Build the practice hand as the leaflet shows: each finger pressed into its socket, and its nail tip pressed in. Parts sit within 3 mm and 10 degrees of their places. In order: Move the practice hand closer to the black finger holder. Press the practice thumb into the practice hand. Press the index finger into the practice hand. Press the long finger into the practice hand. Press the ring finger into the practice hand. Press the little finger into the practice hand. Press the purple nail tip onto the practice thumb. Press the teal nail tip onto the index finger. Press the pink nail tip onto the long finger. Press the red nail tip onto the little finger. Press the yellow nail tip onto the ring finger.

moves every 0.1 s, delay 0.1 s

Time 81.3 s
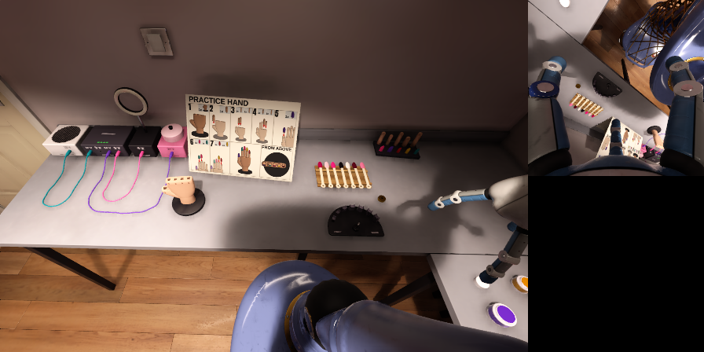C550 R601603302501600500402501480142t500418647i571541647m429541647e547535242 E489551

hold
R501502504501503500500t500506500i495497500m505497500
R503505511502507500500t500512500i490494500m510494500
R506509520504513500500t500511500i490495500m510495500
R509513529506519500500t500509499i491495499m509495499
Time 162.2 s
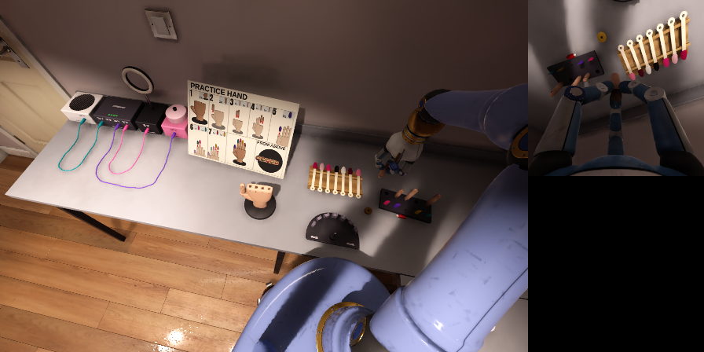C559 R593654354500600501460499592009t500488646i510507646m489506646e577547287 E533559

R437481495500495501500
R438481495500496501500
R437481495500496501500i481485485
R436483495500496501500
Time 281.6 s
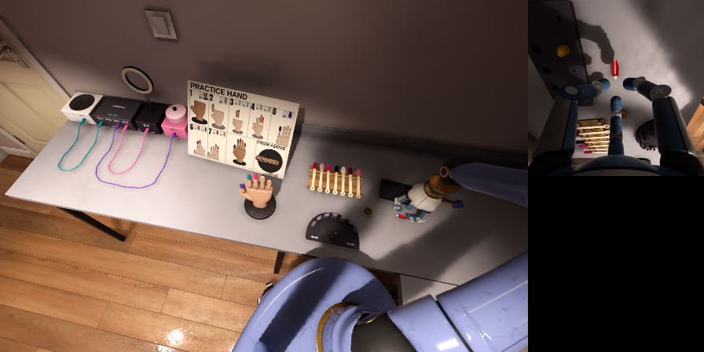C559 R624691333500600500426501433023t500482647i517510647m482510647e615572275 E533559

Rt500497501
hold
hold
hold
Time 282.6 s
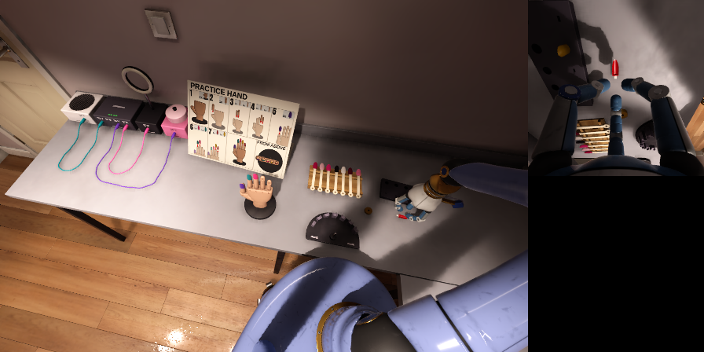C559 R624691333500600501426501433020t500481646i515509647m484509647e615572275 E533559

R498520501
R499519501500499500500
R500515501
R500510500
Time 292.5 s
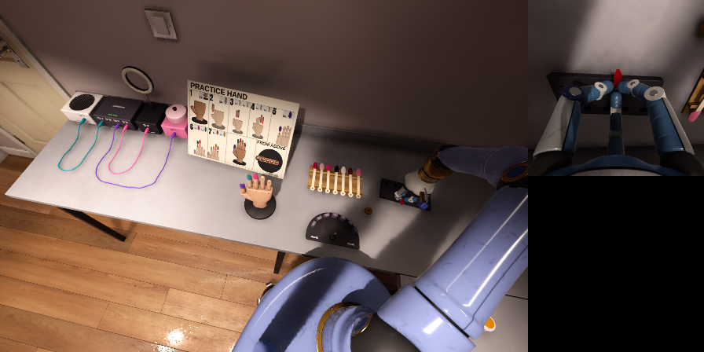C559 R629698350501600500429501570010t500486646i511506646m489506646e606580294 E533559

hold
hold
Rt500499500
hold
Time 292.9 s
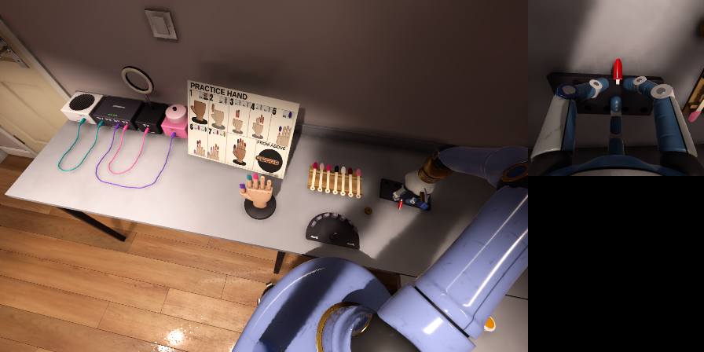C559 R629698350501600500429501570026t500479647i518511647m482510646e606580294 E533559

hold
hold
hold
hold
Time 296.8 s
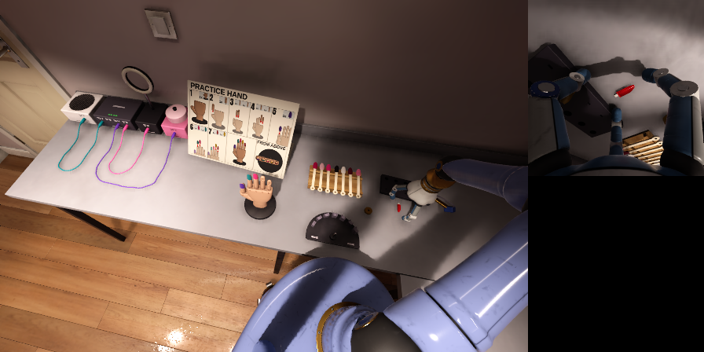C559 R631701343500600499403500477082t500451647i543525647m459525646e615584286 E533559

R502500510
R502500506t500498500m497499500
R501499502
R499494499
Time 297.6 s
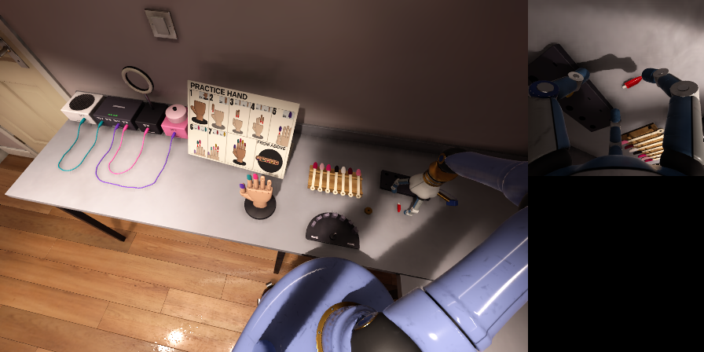C559 R632697346500600500402500478084t500450647i543525647m456524647e614583287 E533559

R496495499500522500500t500512500i490494500m510494500
R496496499500525500500t500512500i490494500m510494500
R496496499500525500500t500512500i489494500m511494500
R496496499500526500500t500513500i489494500m511494500
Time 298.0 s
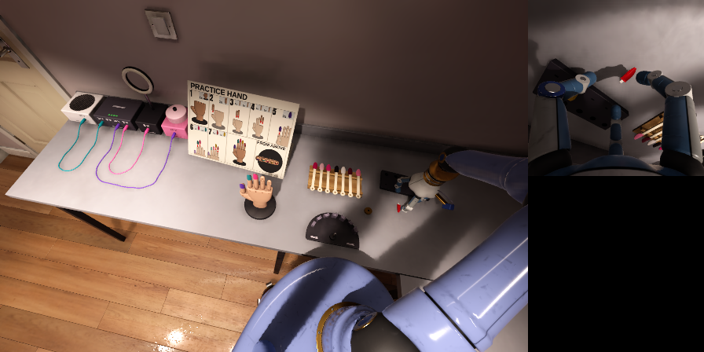C559 R630695346500600500400500508063t500462647i534520647m465520647e612579287 E533559

R496496499500526500500t500513500i489494500m511494500
R495497499500525500500t500512500i489494500m511494500
R496497499500524500500t500506500i495497500m507496500
R496497499499521501500t500504500i495497500m505497500
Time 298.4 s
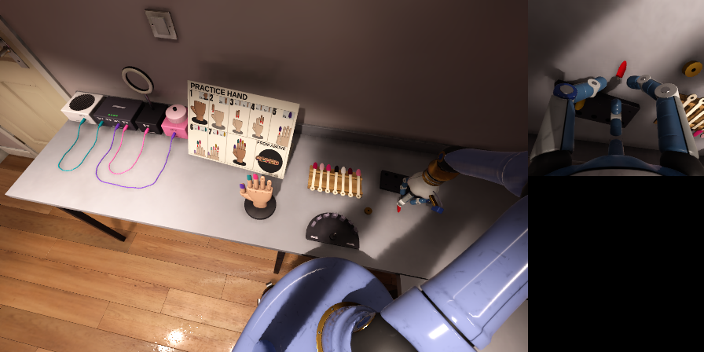C559 R628694345500600500411500546032t500478647i521513647m478513647e608575289 E533559

R497498499499517501500t500504498i496497498m504497498
R498498500500512500500t500509496i489494495m510494495
R499499500500507500500t500499500i499499500m501499500
R500499500500503500500t500497502
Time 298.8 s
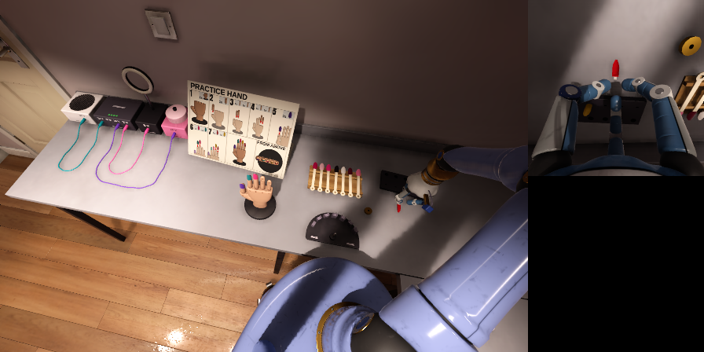C559 R627693345500600500427500568017t500485645i514508645m485508645e606574290 E533559

R500500500t500496502
hold
hold
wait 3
R501508500
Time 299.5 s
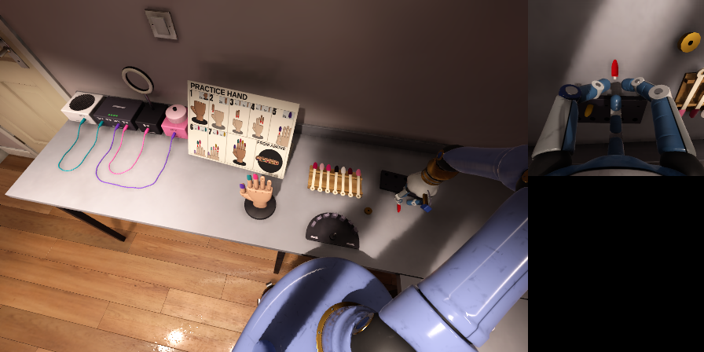C559 R627693345500600500429500570020t500482647i516509647m484509647e606573290 E533559

R501516501
R501519501
R501518499
R500514499
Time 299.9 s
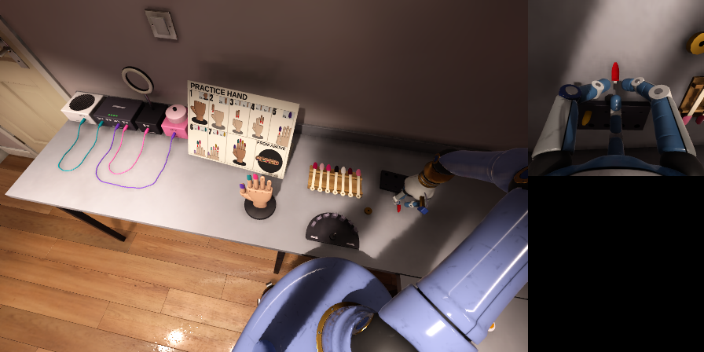C559 R627698345500600499429500570020t500482647i516509647m484509647e607578292 E533559

R500509500
hold
hold
hold
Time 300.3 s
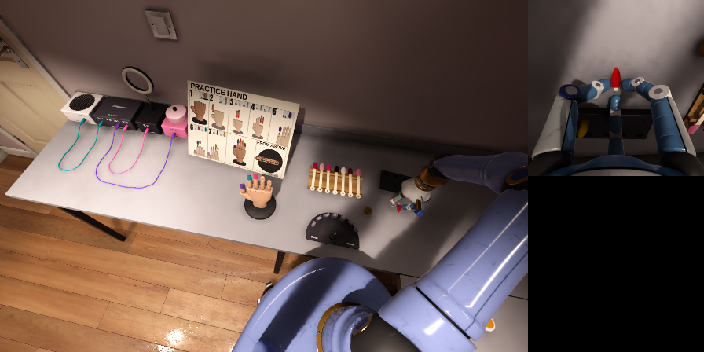C559 R627703345500600500429500570020t500482646i516509647m484509646e607581293 E533559

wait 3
Rt500499500
hold
hold
Rt500505500i496498500m504498500
hold
Rt500505500i496498500m504498500
Rt500501499i498499499m502499499
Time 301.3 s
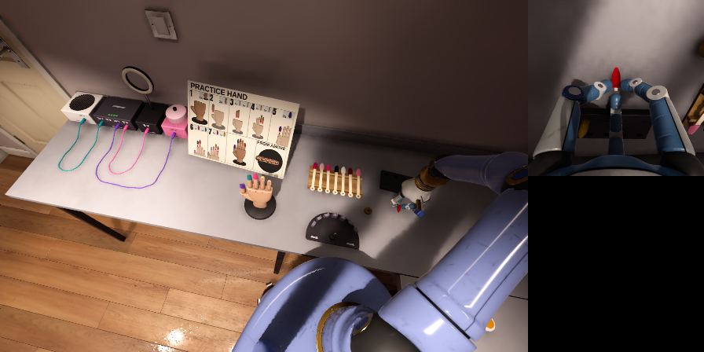C559 R627703345500600500429500570013t500486646i513507647m487507647e607580293 E533559

Rt500502499i497498498m503498498
Rm503499499
hold
hold
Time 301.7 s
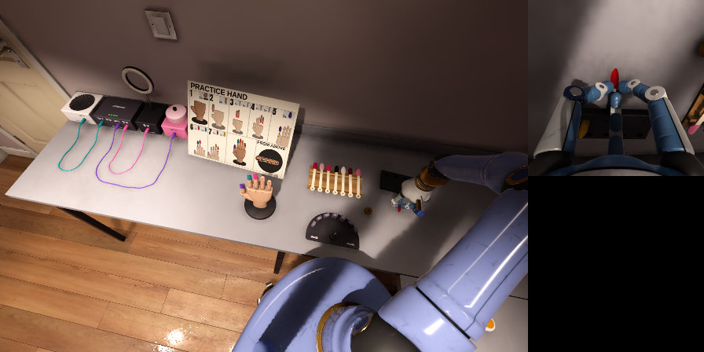C559 R627703345500600500429500570007t500488646i510506645m490506645e607580293 E533559

Ri499500500
hold
hold
hold
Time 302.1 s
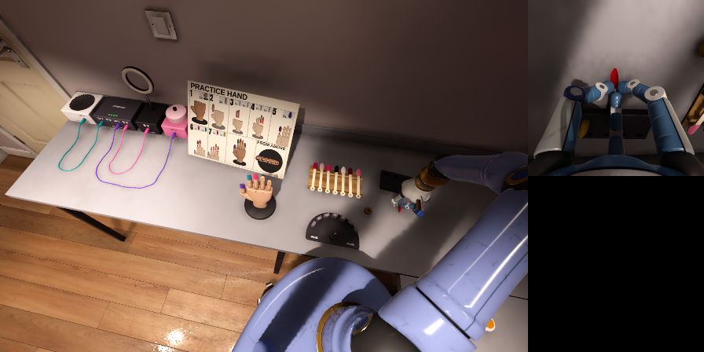C559 R627703345500600500429500570007t500488646i510506645m490506645e607580293 E533559

R500498500
R500496500
R500494500
R500493500
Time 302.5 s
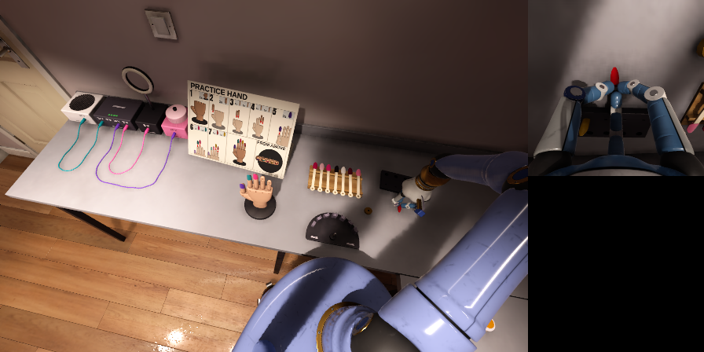C559 R627701345500600500429500570007t500488646i509506645m491506645e607580293 E533559

R500500500t500499501i502501501m499500501
Rt500500501i500499500m501499500
Rt500501500
Ri499499500
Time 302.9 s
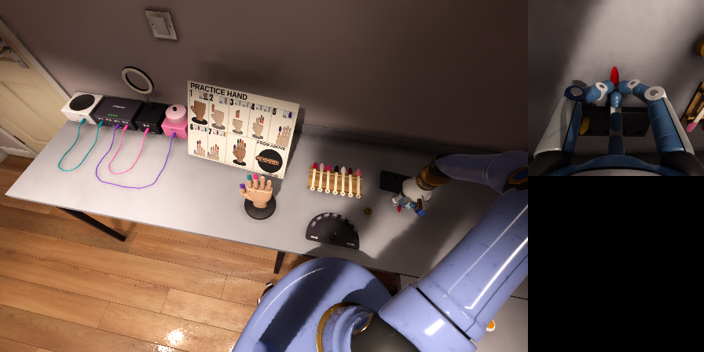C559 R627701345500600500429500570006t500488646i510505645m491505646e607580293 E533559

Ri499500500
Ri499500500
Ri500501500
Rt500497501i504502501m496502501
Rt500494501i506504501m493504501
Rt500494501i506503501m493504501
Rt500496500
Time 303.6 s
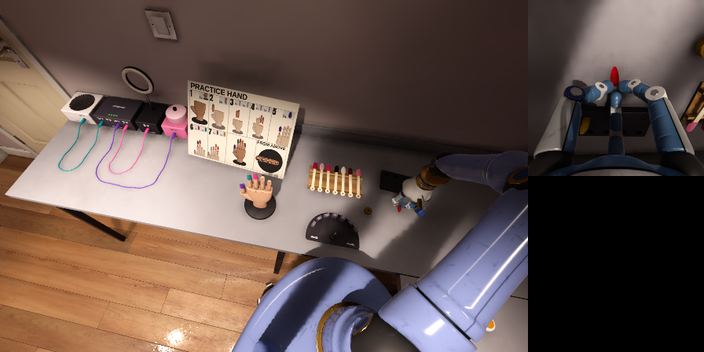C559 R627701345500600500429500570012t500486647i512507646m488507646e607579293 E533559

hold
hold
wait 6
R500498500
R500497500
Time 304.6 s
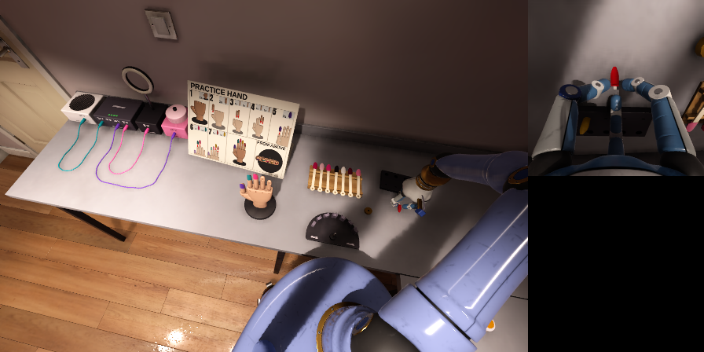C559 R627701345500600500429500570021t500482647i516509647m484509647e607579293 E533559

hold
R500499500
hold
hold
R500501500
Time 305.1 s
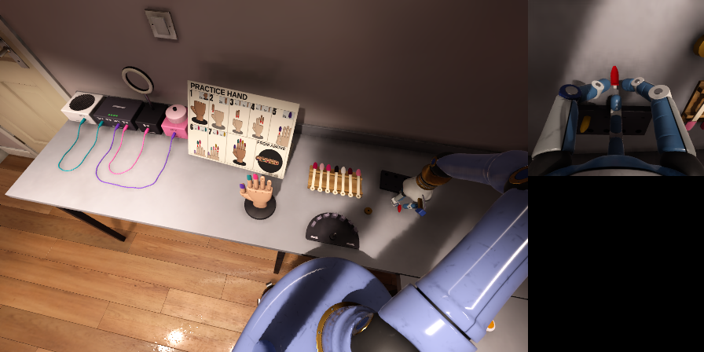C559 R627700345500600500429500570021t500482647i516509647m484509647e607579293 E533559

R501502500500499500500
R501503500
R501504500500499500500
hold
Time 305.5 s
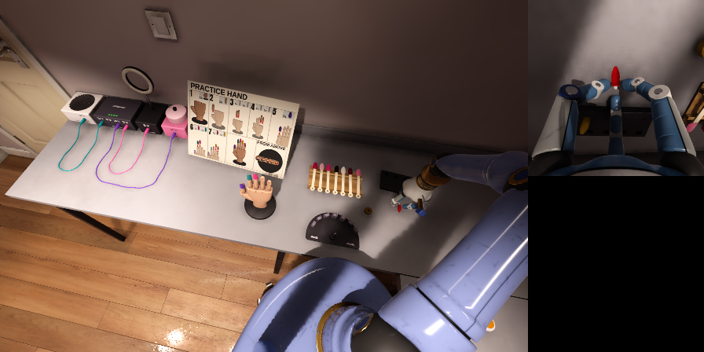C559 R628701345500600500428500569021t500482647i516509647m484509647e607580293 E533559

hold
hold
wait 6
R500501500
R500502500
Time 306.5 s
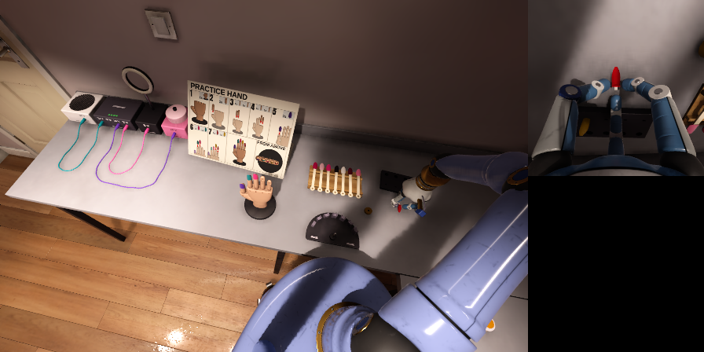C559 R628702345500600500428500569021t500482647i516509647m484509647e608580293 E533559

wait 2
Rt500501500m501500500
Rt500505500i496498500m505497500
hold
Rt500505500i496498500m505497500
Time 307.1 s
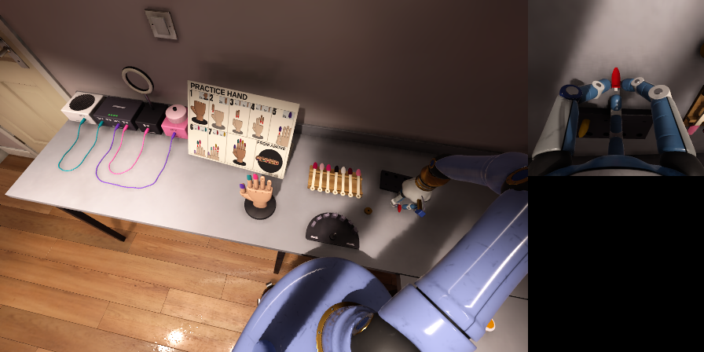C559 R628702345500600500428500569018t500483647i515509647m485509647e608581293 E533559

Rt500502499i497498499m503498499
Rt500503499i496498498m504498498
Rt500503499i496498498m503498498
hold
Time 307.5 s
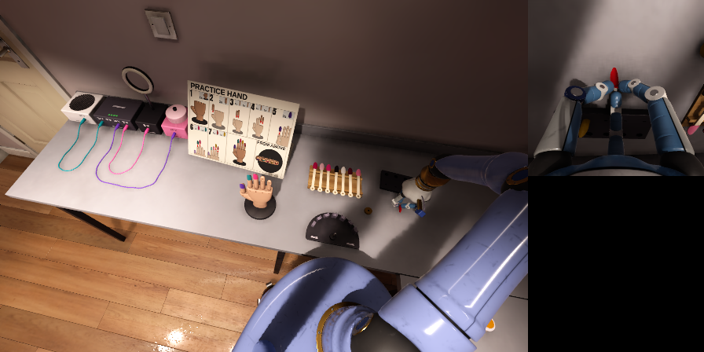C559 R628702345500600500428500569007t500488646i510506646m490506646e608581293 E533559

hold
hold
hold
hold
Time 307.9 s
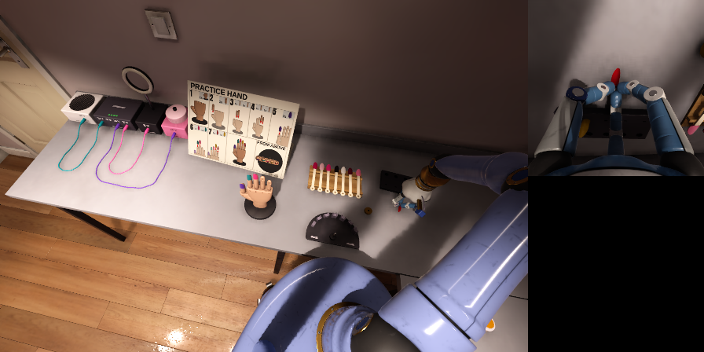C559 R628702345500600500428500569004t500490646i508505645m492505645e608581293 E533559

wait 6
R500497500
R500495500
R500494500
R499494499i500499500
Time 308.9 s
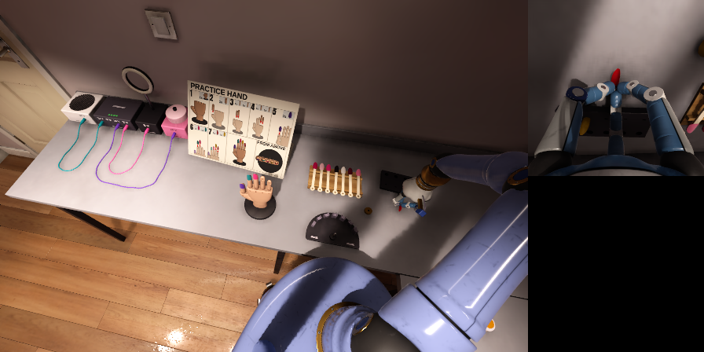C559 R628701345500600500428500569004t500490646i508506645m492504645e607580293 E533559

R499492499
R500490500
R500489501
R500490501
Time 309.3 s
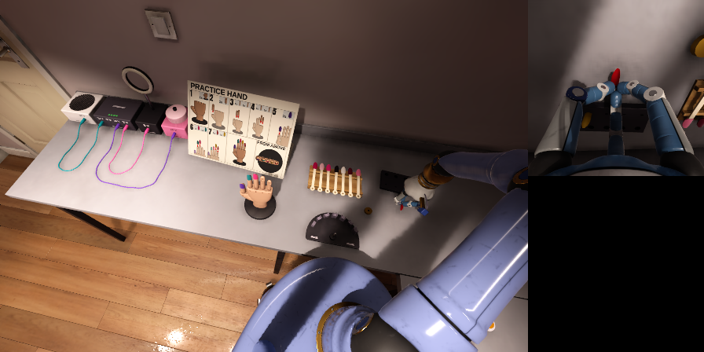C559 R628698345500600500428500569004t500489646i508505645m492504645e607577292 E533559

R500494500
hold
hold
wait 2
R501498505500498500500
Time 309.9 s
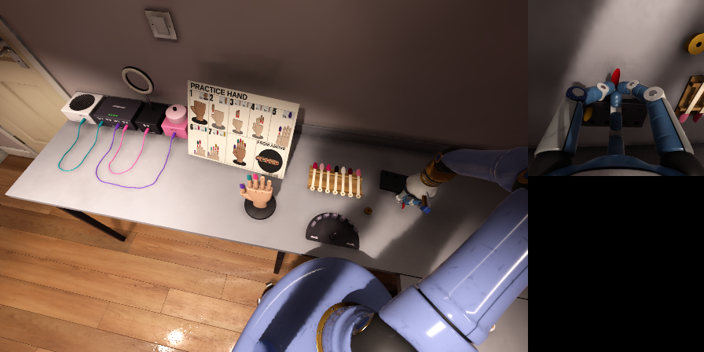C559 R628695345500600500428500569004t500489646i508505645m492504645e606576291 E533559

R502497511500497500500
R503498514500497499500
R503499515500496499500
R503500515500496500500
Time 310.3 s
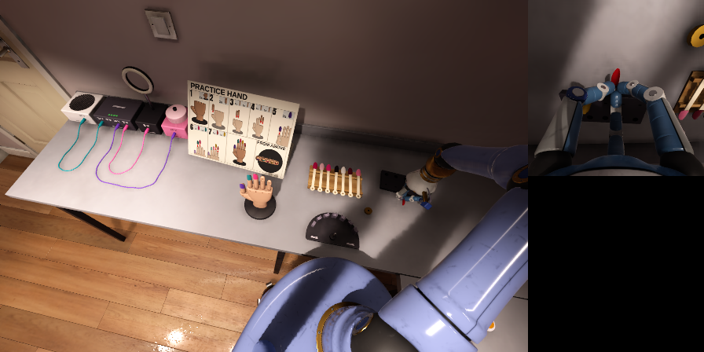C559 R628695349500600500425500566004t500489646i508505645m492504645e606578293 E533559

R504501516500496500500
R503501516500496500500
R503501516501496500500i499499500
R503504514501497500500
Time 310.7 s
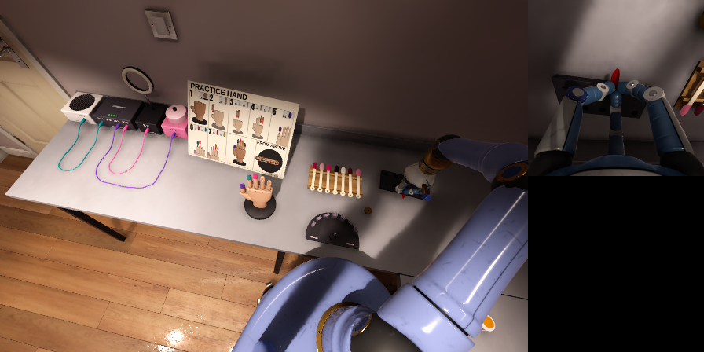C559 R630695356500600499421501562004t500490646i508505645m492504645e606583296 E533559

R502506510500498500500
R501506506t500502499m501499500
R500506502
R500503500501500499500
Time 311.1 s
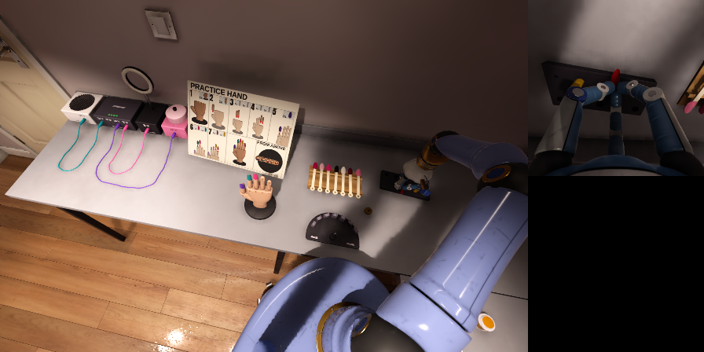C559 R631697361500600499419500559003t500489646i508505645m492504645e606589299 E533559

hold
hold
R500500500
hold
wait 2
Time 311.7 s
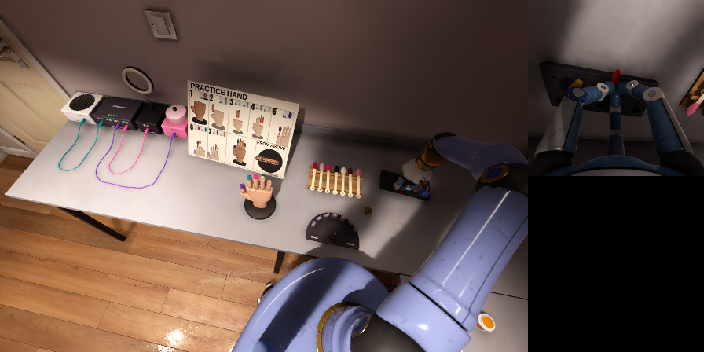C559 R630698361501600500419501559003t500490646i508505645m493504645e606589299 E533559

Rt500501500
R500499501t500500501i499500500
Rt500499500i501501500m499501500
Rt500498499i502501500m498501500
Rt500497499i503501500m497502500
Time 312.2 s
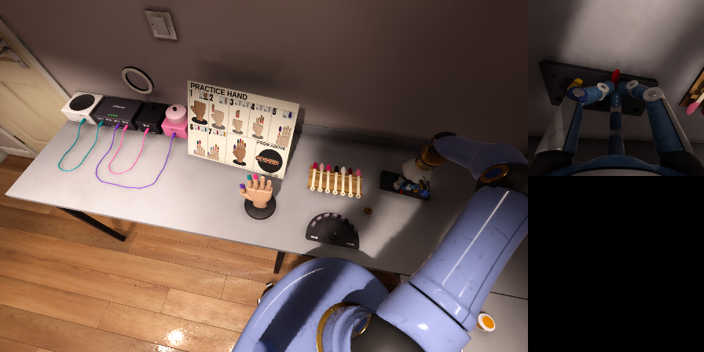C559 R630698361501600500419500559004t500489646i508506645m492504645e606589299 E533559

Rt500495501i505502501m494503501
Rt500495501i505502501m494503501
Ri504502501m496503501
Rm498502501
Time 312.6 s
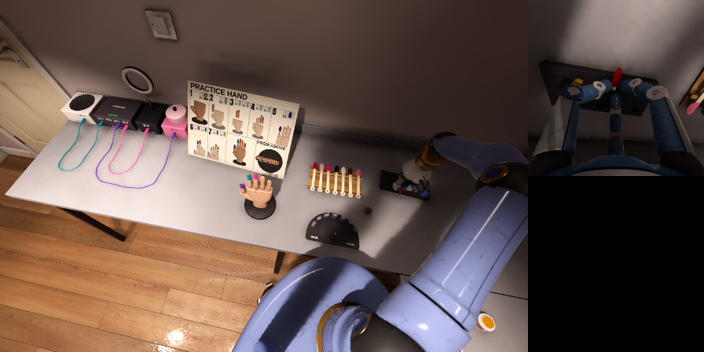C559 R630698361501600500419500559015t500484647i513508646m487507646e606589299 E533559

Rt500498500i503502500m497502501
Rt500497500i503502500m496502500
R500499500m497501500
Rt500497500i503501500m497502500
R500498500i502501500
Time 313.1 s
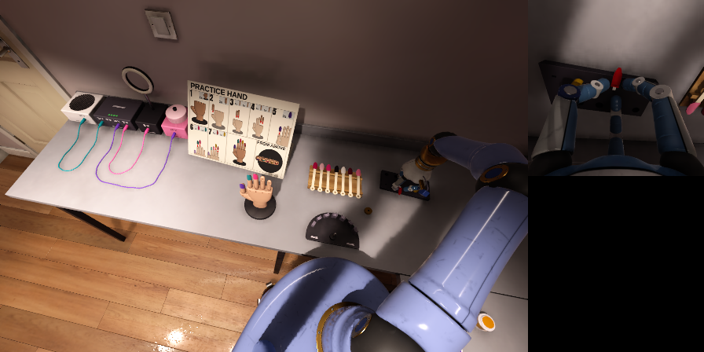C559 R630698361501600500419500559023t500480647i517510647m483510646e606589299 E533559

Rm499501500
hold
hold
R499492497t500502499i498499499m502499499
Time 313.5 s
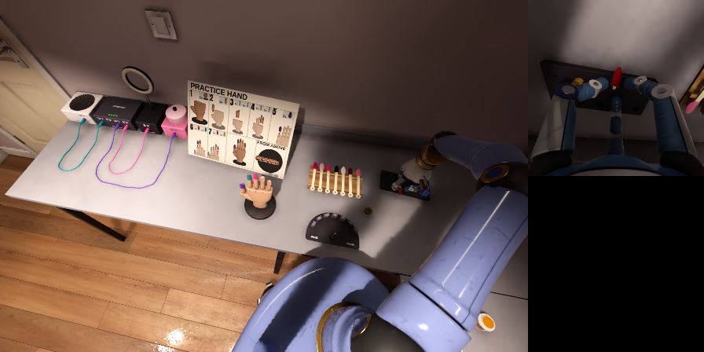C559 R631697361501600500419500559027t500478647i519511647m481511646e606588299 E533559

R498485494500501500500t500507497i492495496m508495496
R498486493502508500500t500502499i497499499m502499499
R498491494505516499500t500506498i492495497m508496497
R499496494508523499500t500510496i487493493m513493493
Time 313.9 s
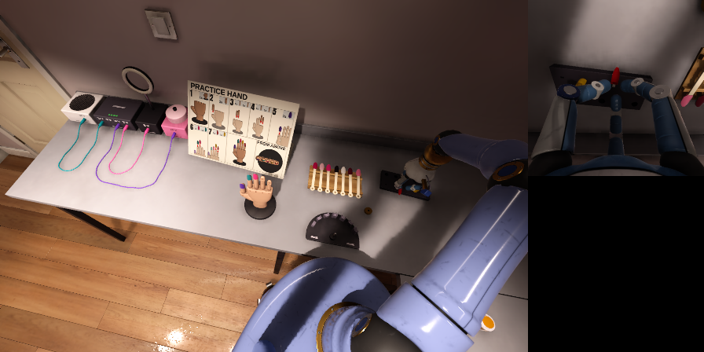C559 R630692359501600502424499566017t500483645i514508644m486508644e605583297 E533559

R498498495510528499500t500511495i486492492m514492492
R499499494510529500500t500493503i509505504m492505504
R498499494511529501500i511507506m489507506
R498499494511529502500t500491504
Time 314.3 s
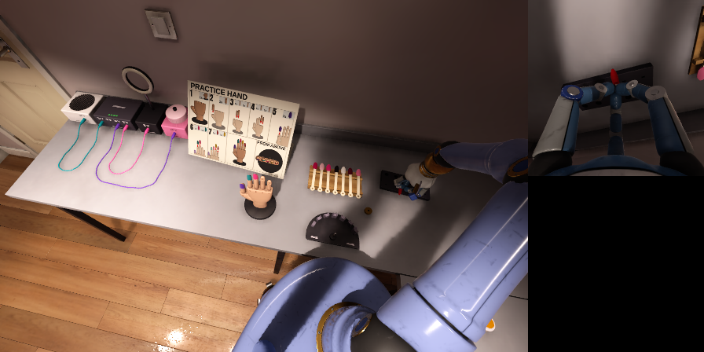C559 R629692357506599516458488590009t500486644i510506643m490506643e603574294 E533559

R497500494512529504500
R497500495512528505500
R499500494512528505500
R498501494513528506500
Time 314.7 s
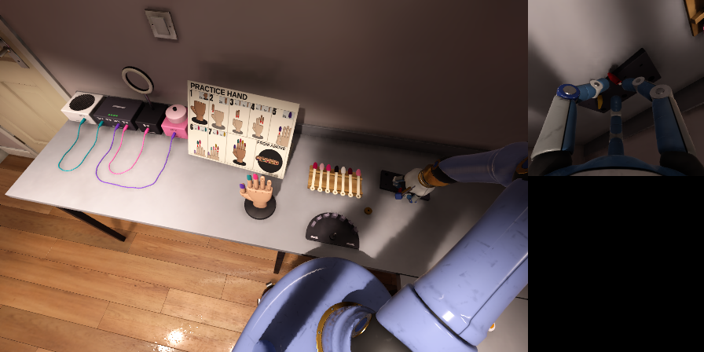C559 R628692355510595530501470595023t500480646i517510646m483510646e600568292 E533559

R498501494513527507500
R498502494513526508500
R498503495514526509500
R498505495515525510500
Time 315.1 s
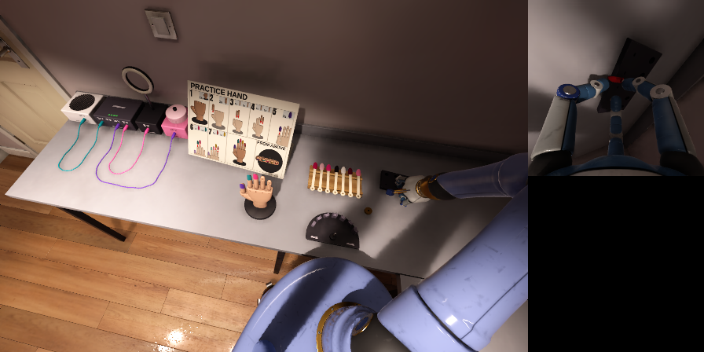C559 R628692353515589543543455578023t500480647i517510646m483510646e602566288 E533559

R498506494515525511500
R498506495515524512500
R498506495515523513500
R499506495515522513500
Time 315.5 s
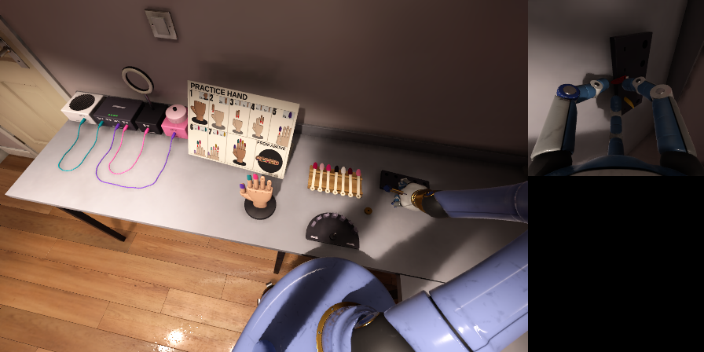C559 R627694351519581555576452544023t500480647i517510646m483510646e612571280 E533559

R499505495515520512500
R498504496513515510500
R499503497510511508500
R499502498506507506500
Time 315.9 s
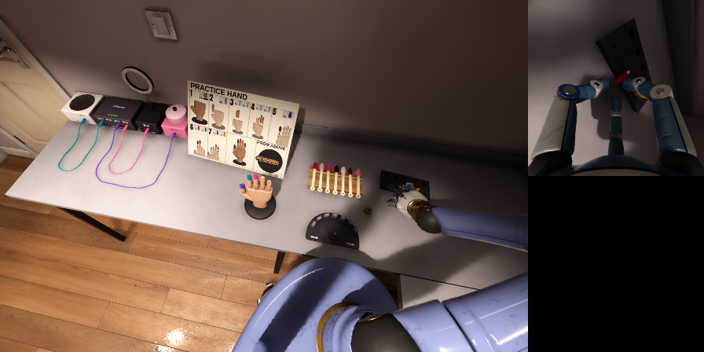C559 R627696350523572565592462510023t500480647i517510646m483510646e624583266 E533559

R500501498504504504500
hold
hold
hold
